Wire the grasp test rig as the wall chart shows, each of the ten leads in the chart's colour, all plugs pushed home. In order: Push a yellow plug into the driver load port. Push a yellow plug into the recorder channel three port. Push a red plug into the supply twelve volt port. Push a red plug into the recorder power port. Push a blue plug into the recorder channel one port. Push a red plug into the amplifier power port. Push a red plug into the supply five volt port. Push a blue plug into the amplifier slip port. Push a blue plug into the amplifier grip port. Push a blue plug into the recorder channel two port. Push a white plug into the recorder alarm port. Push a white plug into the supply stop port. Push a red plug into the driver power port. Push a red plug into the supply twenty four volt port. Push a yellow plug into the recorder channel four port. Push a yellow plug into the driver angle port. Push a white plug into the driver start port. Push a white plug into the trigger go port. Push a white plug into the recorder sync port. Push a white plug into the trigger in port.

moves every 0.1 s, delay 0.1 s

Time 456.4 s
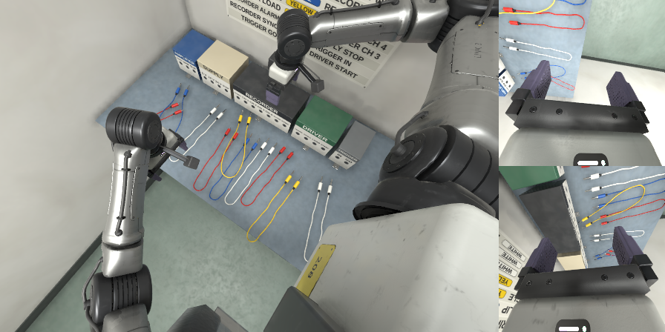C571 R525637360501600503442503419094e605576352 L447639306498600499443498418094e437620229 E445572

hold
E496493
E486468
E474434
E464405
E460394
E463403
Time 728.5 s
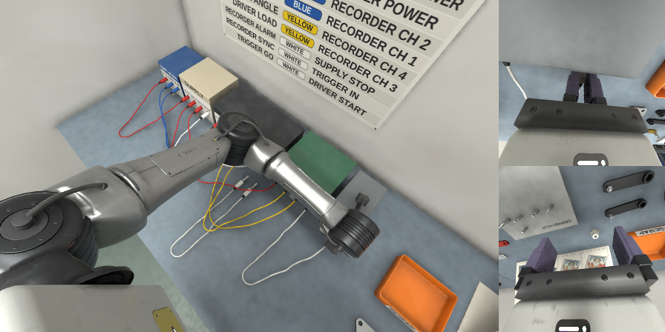C562 R609643183503600499435503576094e582581107 L559662283515598513572498431012e491609328 E550562

L503501505
L504500506
L504500506
L504500506
L504500507
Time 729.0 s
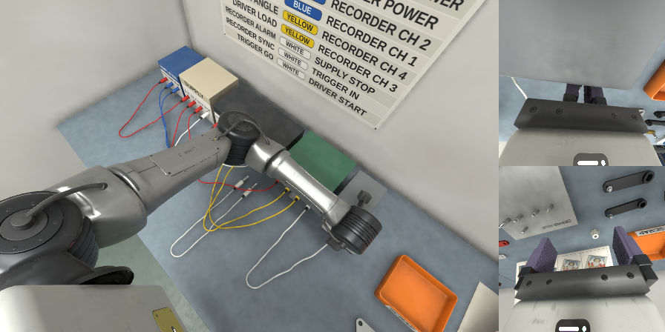C562 R609643183503600498435503576094e582581107 L560662284515598512572498430012e491609328 E550562

L505500508
L506500509
L508500509
L507500509
L506500508
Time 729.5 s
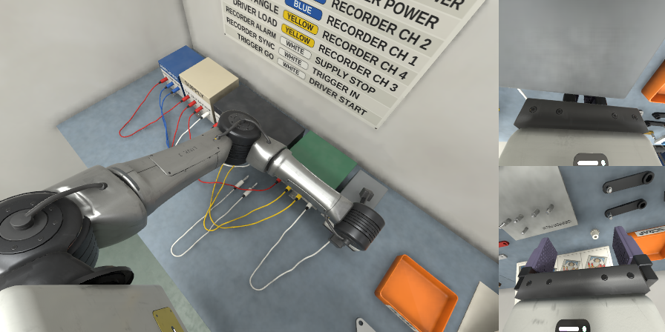C562 R611639178503600498435503576094e584578102 L564659281515598512572498430012e493605323 E550562

L505500507
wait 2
L502500504
L501500503
L499500502
L498500501
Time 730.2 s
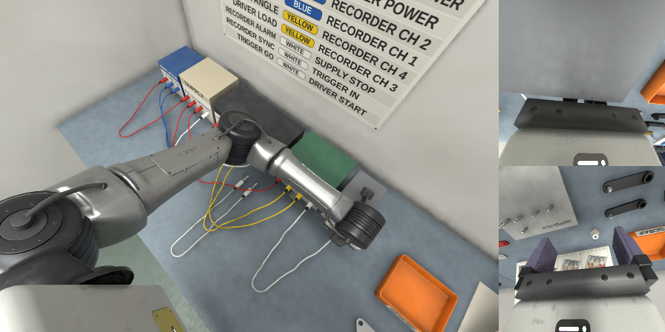C562 R611639178503600499435503576094e584578102 L564659281515598512572498431012e493605323 E550562

hold
hold
L498500501501499500515
L498500501501499500510
hold
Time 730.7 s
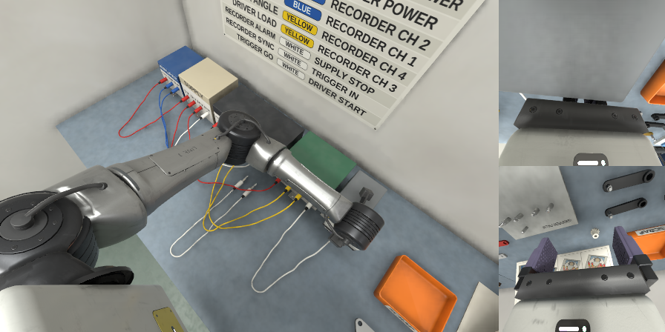C562 R610642183503600499435503576094e582581107 L562662286516598513572498431012e491609328 E550562

L498500501500500500500
hold
hold
hold
hold
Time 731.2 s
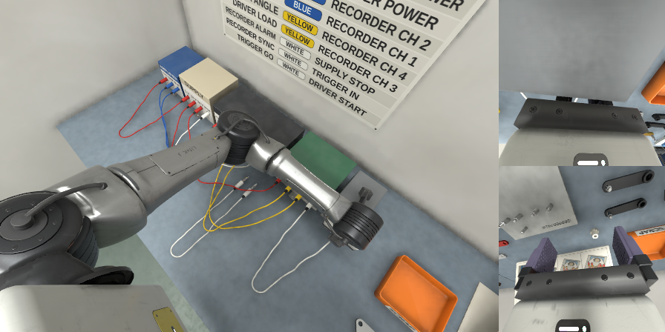C562 R609643183503600499435503576094e582581107 L562662286516598513572498431022e491609328 E550562

L500499500
L499496499
L497492497
L496489496
L496488495
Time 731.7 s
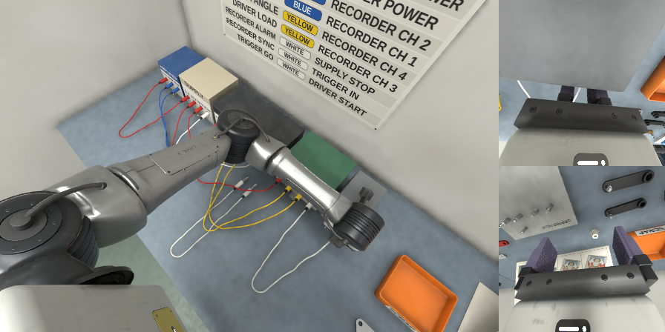C562 R609643183503600499435503576094e582581107 L561659285516598513572498431022e491607329 E550562

L495488494e502493503
L492490493
L489491490
L485492486500500500505
L482494483
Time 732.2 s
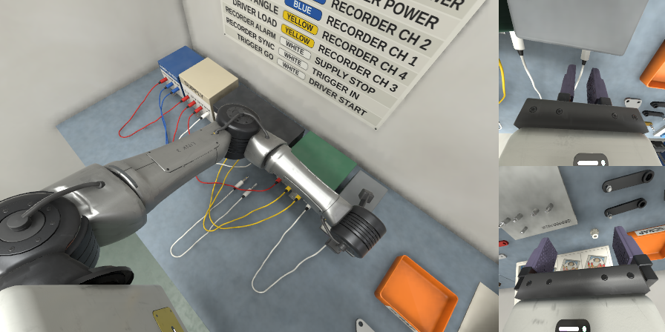C562 R609642183503600499435503576094e582581107 L556653280516598513572497431022e491605330 E550562

L480495485
L478496494
L476498506500500501497
L473499519
L472499527500500500500
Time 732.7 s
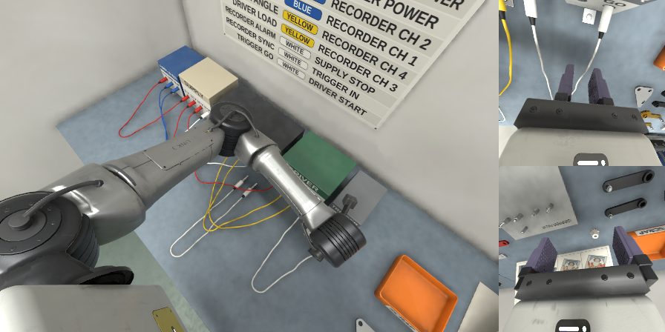C562 R609642183503600499435503576094e582581107 L543651280516598513572498431027e483606335 E550562

L472499530501500499507
L472499529e464490520
L471499528
L471500528
L470501529
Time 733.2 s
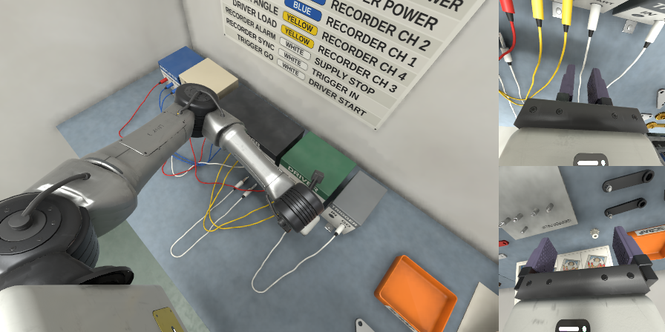C562 R609643183503600499435503576094e582581107 L527651296517598514572498431024e462602346 E550562

L470501529
L470502529501499500500
L470504529e455488509
L470505528
L470505527
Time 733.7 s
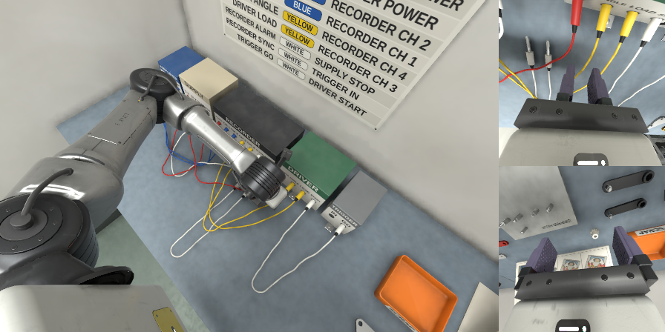C562 R609643183503600499435503576094e582581107 L510653312517597515573498431024e437596351 E550562

L471505526500500499500
L473505526
L476505524501500500500
L480505522
L484505517
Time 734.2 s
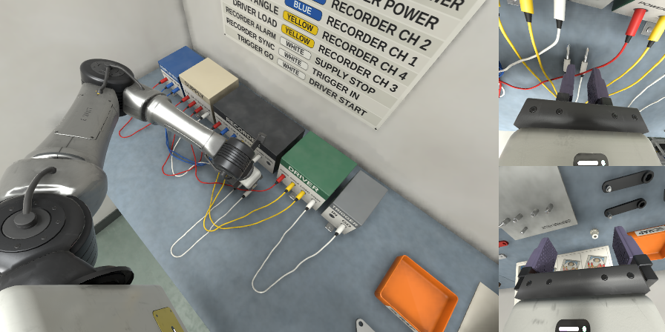C562 R609642183503600499435503576094e582581107 L496655325518597515572498431024e416590349 E550562

L488506512
L493507506e493496499
L497508503
L500509501
L500508499
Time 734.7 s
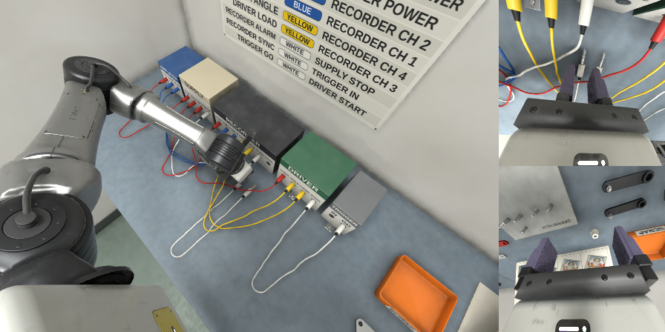C562 R609643183503600499435503576094e582581107 L492660329517597515572498431024e412589348 E550562

L500504499
hold
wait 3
L501500500
hold
hold
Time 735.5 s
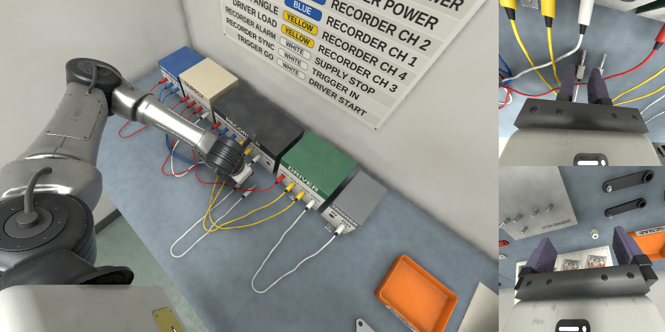C562 R609643183503600499435503576094e582581107 L492661329517597515572498431024e413590348 E550562

hold
L500504500
L500508499
L500512498
L500513499
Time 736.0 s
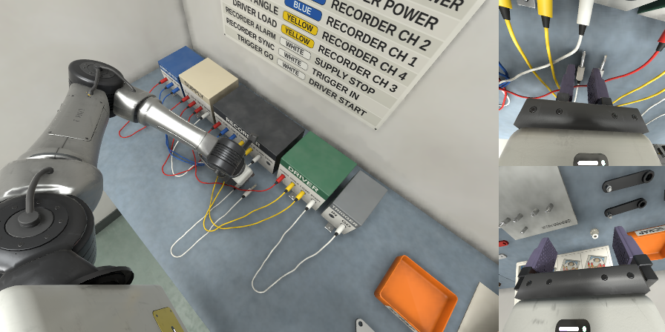C562 R609643183503600499435503576094e582581107 L492664328517597515572498431024e413592348 E550562

L499513499
L499513498
L499512497
L498510497
L497507497
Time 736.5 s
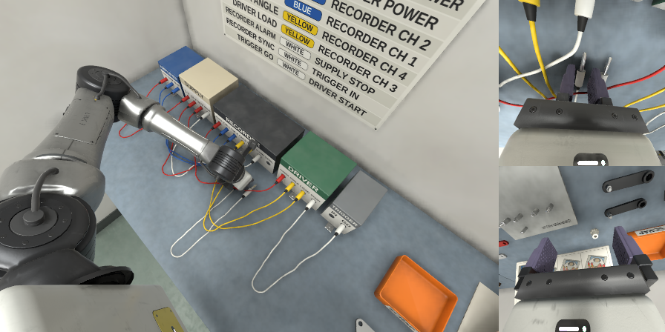C562 R609643183503600499435503576094e582581107 L492670327517597515572498431024e414595347 E550562

L496504496
L496502495
L495501495
L495503496
L496504497
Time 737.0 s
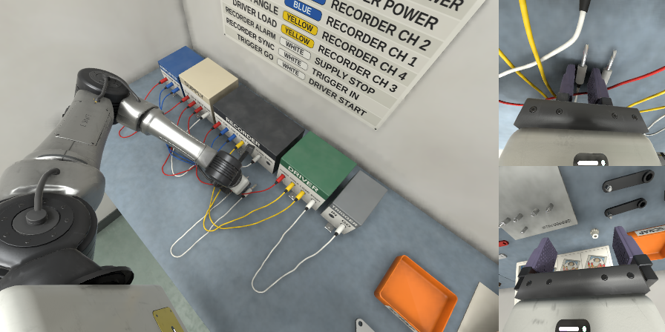C562 R609643183503600499435503576094e582581107 L489672325517597516573498431024e413596347 E550562

hold
hold
hold
L500500499500500500476
hold
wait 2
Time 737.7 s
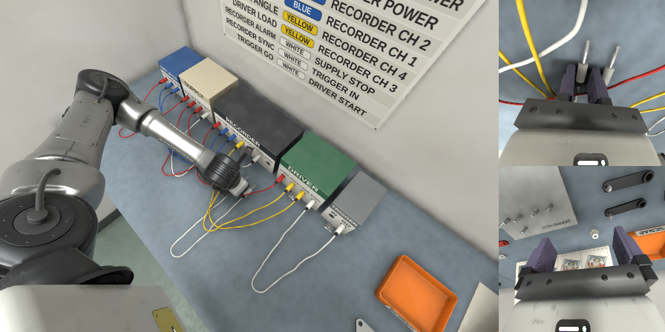C562 R609643183503600499435503576094e582581107 L489673324517597516573498431014e413596347 E550562

hold
hold
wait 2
L500496501
L501492502
L502490503
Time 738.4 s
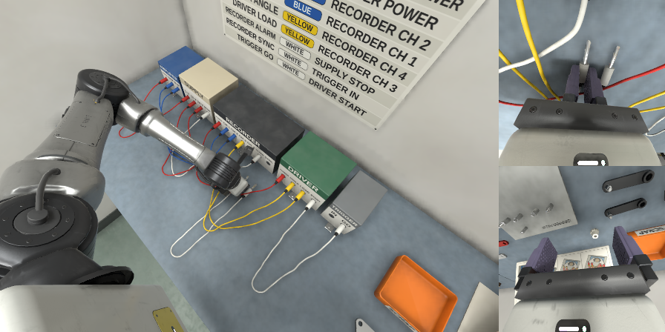C562 R609643183503600499435503576094e582581107 L489671324517597515573498431012e413595347 E550562

L504489502e502493503
L505489501
L507490500
L509491498
L510491498
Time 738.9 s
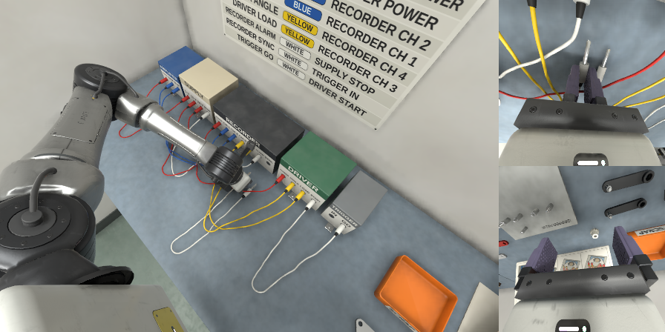C562 R609643183503600499435503576094e582581107 L492666325517597515573498431012e415593348 E550562

L511491498
L511492498500501500500
L511495500
L510498502
L508499503
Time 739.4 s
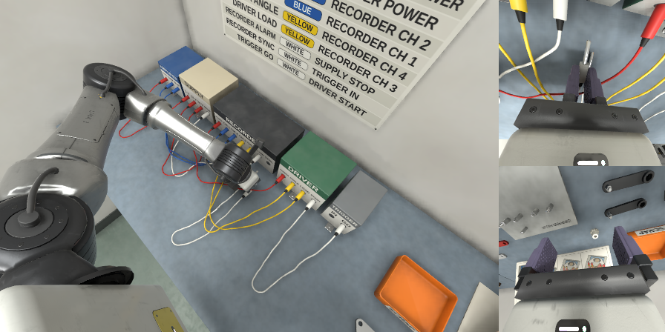C562 R609643183503600499435503576094e582581107 L498662324517597515572498431012e420594349 E550562

L506499504
L503500504
hold
hold
hold
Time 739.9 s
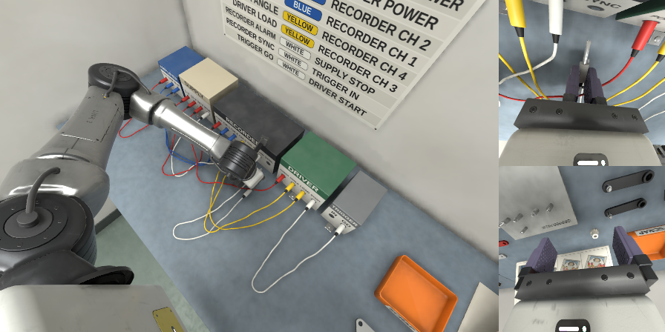C562 R609643183503600499435503576094e582581107 L500662326518597515572498431012e421594349 E550562

L501500501
L503500503
L506500505
L507500506500499499500
L507499506
L505499505
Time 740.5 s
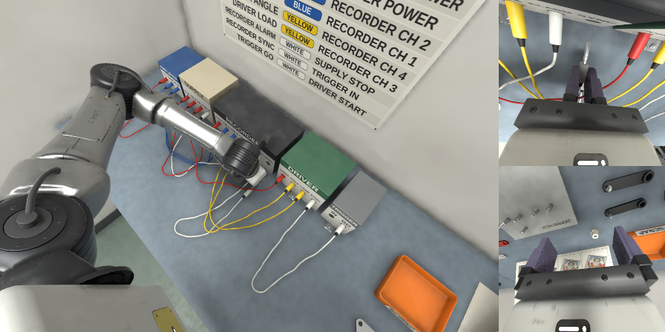C562 R609643183503600499435503576094e582581107 L503662328518597515573497431012e422594350 E550562

L505500505
L505500505
L504500504
L503500503
L502500502
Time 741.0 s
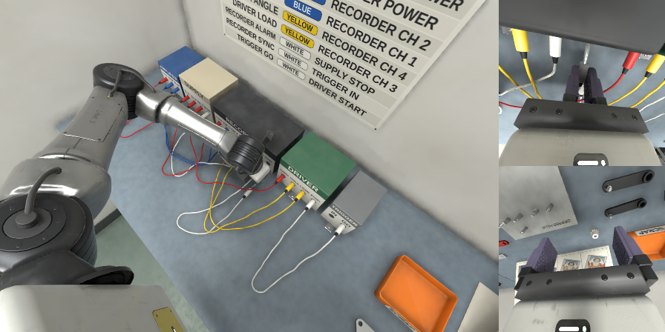C562 R609643183503600499435503576094e582581107 L505662331518597515572497431012e424594350 E550562

L502500502
L503500502
L503500502
L502499502
L502499502
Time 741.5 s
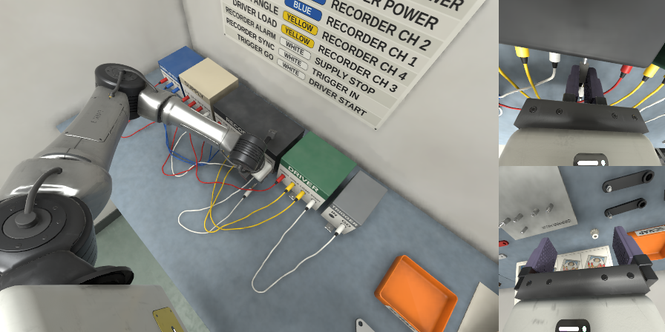C562 R609643183503600499435503576094e582581107 L506662332518597515573497431012e425594350 E550562

hold
hold
hold
L502500502
L503500503e504497502
L504500503
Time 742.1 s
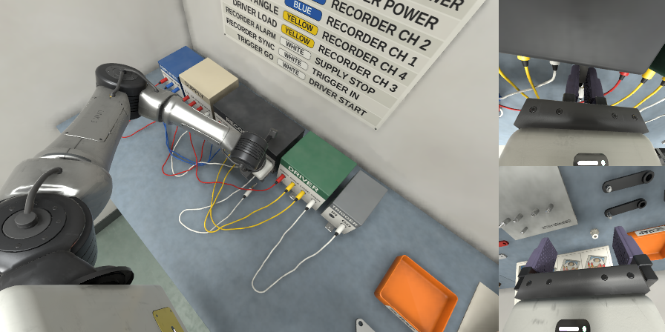C562 R609643183503600499435503576094e582581107 L507662333518597516573497431012e426594350 E550562

L504499503
L504499504
L505500506500500500500
L506500506
L505500505
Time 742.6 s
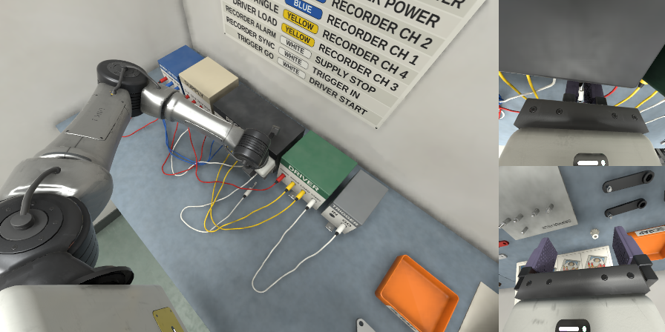C562 R609642183503600499435503576094e582581107 L509661335518597515573498431012e427593351 E550562

L506500505
L507500507
L508500508
L508500508
L507500507
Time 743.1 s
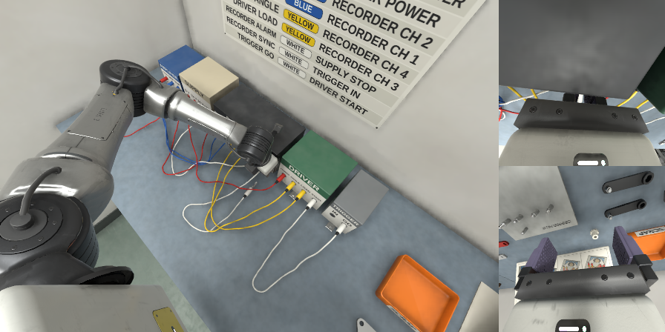C562 R611639178503600499435503576094e584577102 L512658331517597515573498431012e430589346 E550562

L506500506
L505500505
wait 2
L504500504
L503500502
L501499501
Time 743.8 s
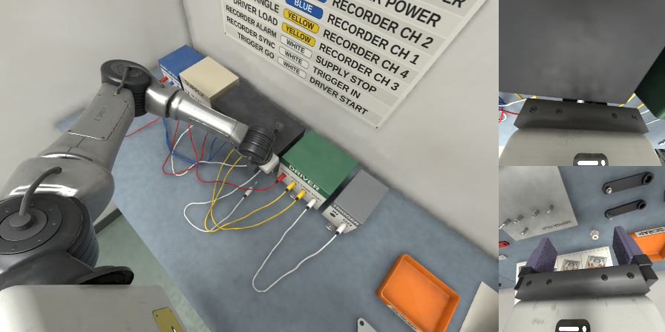C562 R611639178503600498435503576094e584577102 L512658331517597515573498431012e430589346 E550562

L500499500
L500499499
hold
hold
L500499499500500499514
L500499499500500500510
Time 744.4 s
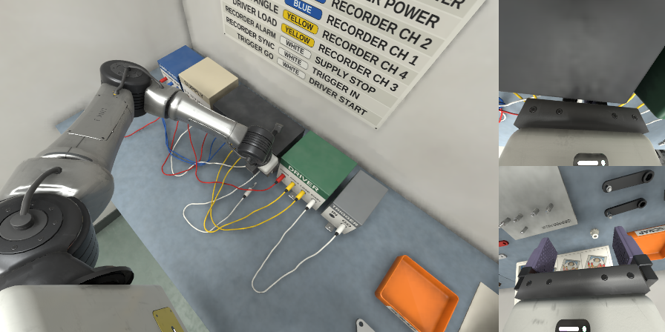C562 R609642183503600499435503576094e582581107 L510661336517597515573498431012e428593351 E550562

hold
hold
L499499500
L497495499
L496491497
